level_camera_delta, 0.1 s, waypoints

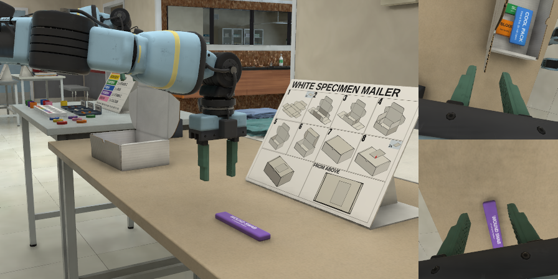R 17 237 959, 0 100 0, 83 0 56, 55. L -279 77 1684, 16 94 -30, -83 -4 -56, 35. Base. Camera 331, 0 17 98, 100 0 0

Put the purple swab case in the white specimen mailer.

R523515462500499499496 L500500500 B500500500
